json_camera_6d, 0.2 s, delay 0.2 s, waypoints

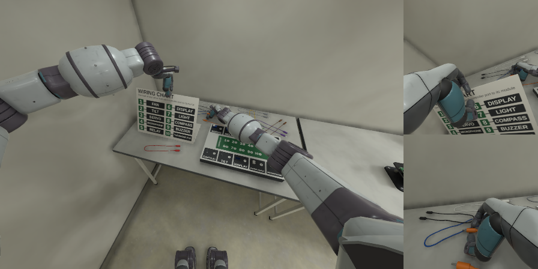R 55 -159 1085, -59 24 77, 45 -69 56, 9, tips 24 38 134, 26 80 136, 9 55 93. L -175 -230 745, 0 63 77, 0 77 -63, 9, tips 24 -37 133, 26 -80 135, 8 -54 93. Base. Head 0 51. Camera 740, 0 -63 -77
{"right": {"position": [0.055, -0.159, 1.085], "rotation": [-0.669, -0.681, -0.298, 0.452, -0.691, 0.564], "gripper": 0.009, "thumb": [0.024, 0.038, 0.134], "index": [0.026, 0.080, 0.136], "middle": [0.009, 0.055, 0.093]}, "left": {"position": [-0.175, -0.230, 0.745], "rotation": [1.000, 0.000, 0.000, 0.000, 0.775, -0.632], "gripper": 0.009, "thumb": [0.024, -0.037, 0.133], "index": [0.026, -0.080, 0.135], "middle": [0.008, -0.054, 0.093]}, "base": [0.000, 0.000, 0.000], "head": [0.000, 0.888]}

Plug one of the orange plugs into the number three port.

{"right": {"position": [0.056, -0.159, 1.084], "rotation": [-0.687, -0.653, -0.318, 0.401, -0.707, 0.583], "gripper": 0.012, "thumb": [0.021, 0.038, 0.134], "index": [0.024, 0.086, 0.138], "middle": [0.009, 0.054, 0.093]}, "left": {"position": [-0.175, -0.231, 0.748], "rotation": [1.000, 0.001, 0.001, 0.000, 0.774, -0.633], "gripper": 0.010, "thumb": [0.024, -0.036, 0.133], "index": [0.026, -0.079, 0.135], "middle": [0.008, -0.055, 0.093]}, "base": [0.000, 0.000, 0.000], "head": [-0.001, 0.885]}
